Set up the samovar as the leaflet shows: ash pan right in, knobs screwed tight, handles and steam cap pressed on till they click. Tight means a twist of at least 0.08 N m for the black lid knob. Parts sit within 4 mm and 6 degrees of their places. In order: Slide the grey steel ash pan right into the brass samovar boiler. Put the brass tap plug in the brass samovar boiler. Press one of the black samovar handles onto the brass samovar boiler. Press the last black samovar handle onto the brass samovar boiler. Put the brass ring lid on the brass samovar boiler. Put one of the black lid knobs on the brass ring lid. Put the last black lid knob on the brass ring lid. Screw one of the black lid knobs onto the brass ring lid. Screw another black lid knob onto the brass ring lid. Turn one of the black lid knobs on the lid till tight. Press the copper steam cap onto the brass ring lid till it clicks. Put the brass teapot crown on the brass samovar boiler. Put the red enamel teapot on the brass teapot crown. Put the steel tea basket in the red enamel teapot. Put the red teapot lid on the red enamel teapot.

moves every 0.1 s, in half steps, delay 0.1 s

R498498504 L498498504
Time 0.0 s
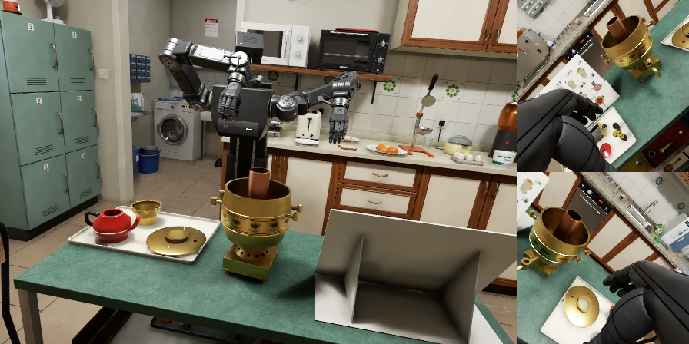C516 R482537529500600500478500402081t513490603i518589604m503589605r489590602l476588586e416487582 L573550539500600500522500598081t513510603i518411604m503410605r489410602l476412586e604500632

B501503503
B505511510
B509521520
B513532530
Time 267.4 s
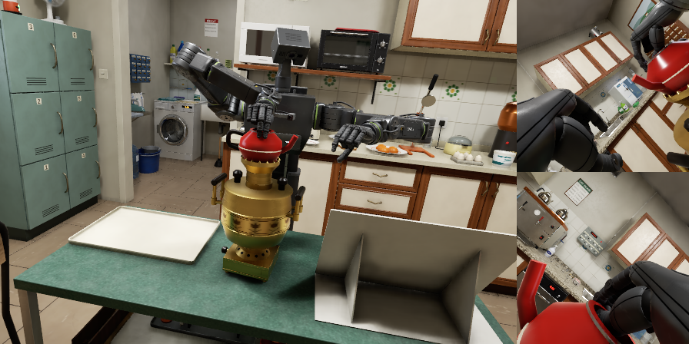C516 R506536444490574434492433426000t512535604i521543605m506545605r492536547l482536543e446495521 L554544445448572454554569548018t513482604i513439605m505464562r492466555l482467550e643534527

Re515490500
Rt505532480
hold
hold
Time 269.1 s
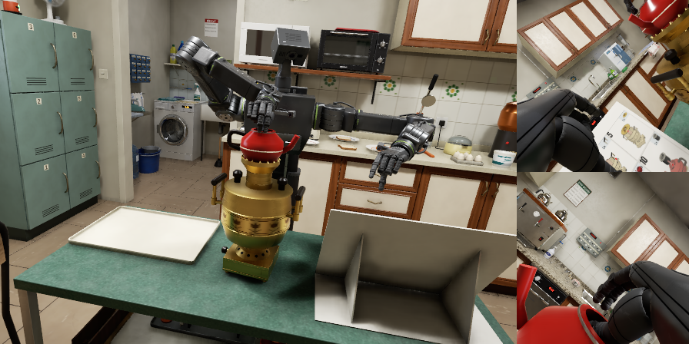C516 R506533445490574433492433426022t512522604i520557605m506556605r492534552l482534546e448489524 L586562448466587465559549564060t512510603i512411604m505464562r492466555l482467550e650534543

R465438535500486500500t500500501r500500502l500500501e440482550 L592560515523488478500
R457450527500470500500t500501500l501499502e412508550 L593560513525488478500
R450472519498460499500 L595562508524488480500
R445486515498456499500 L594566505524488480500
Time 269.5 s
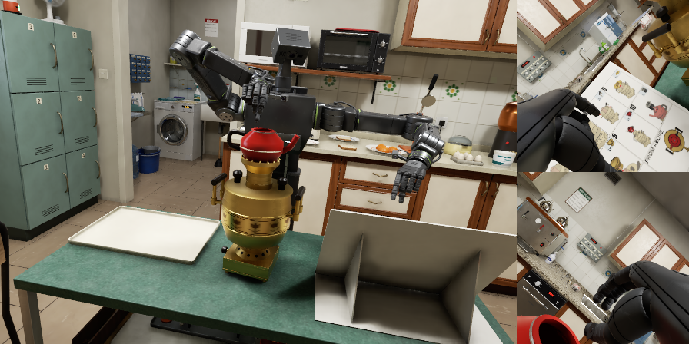C516 R501523451495574433498433426023t512521605i520557605m505557605r492534555l482533549e438486532 L603574451480595476559532574060t512510603i512411604m505464562r492466555l482467550e651534547

R445500515497456497500 L596568506523490482500
R446506513499454497500 L597568508523490484500
R444506512499454497500 L596570510522490486500
R441506513499454497500 L589576511520490485500
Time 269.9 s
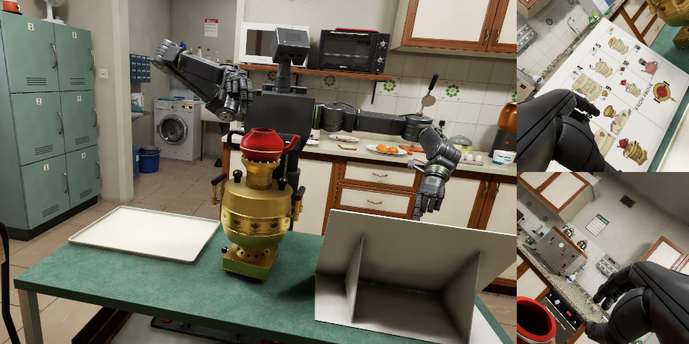C516 R492522453514573433516432429022t512522604i520557605m505557605r492534555l482532550e420494541 L620586452491599489557514581060t512510603i512411604m505464562r492466555l482467550e651535547

R444506512497460497500 L568580509515492487500
R449508510497464497500 L546578505511494490500
R464506508499474497500 L523564504
R477504507500482500500 L508546501
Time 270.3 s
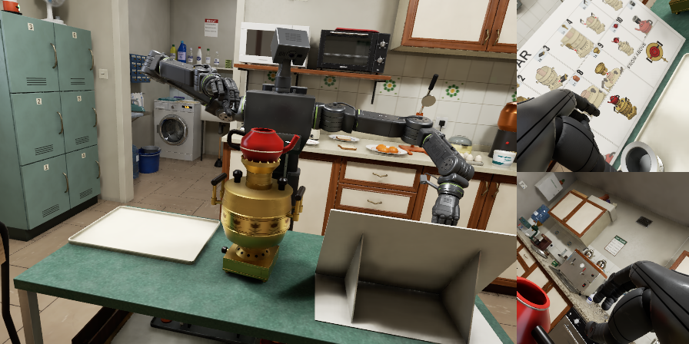C516 R484523455531572438533431436022t512522604i520557605m505557605r492534555l482532550e410502550 L634600453498600499553502585060t512510603i512411604m505464562r492466555l482467550e650537544

R489502506
R496500505500496500500 L499508502
L499500502
hold
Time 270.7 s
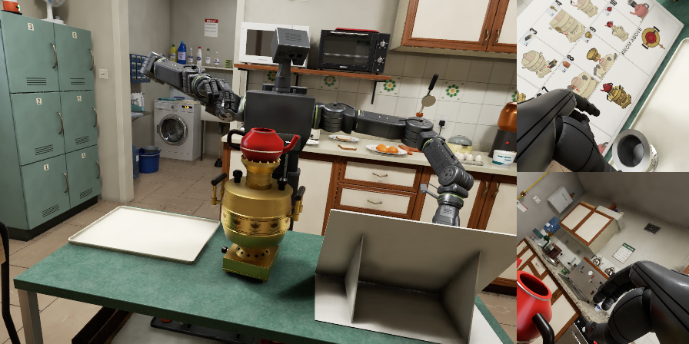C516 R481523456536572441538431439022t512522604i520557605m505557605r492534555l482532550e408502553 L635606453499600500553500585060t512510603i512411604m505464562r492466555l482467550e650538542

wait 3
R499498502 L497496501
hold
R499500502
R499500502
hold
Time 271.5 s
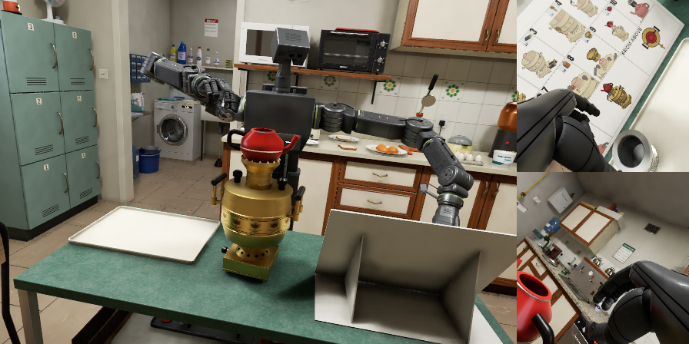C516 R481523456536572441538431439022t512522604i520557605m505557605r492534555l482532550e409502553 L635606453500600500553500585060t512510603i512411604m505464562r492466555l482467550e650538542

hold
Li501500500m500500501
Li502500501m500499510
Li505499501m499488530
Li506500501m499469539
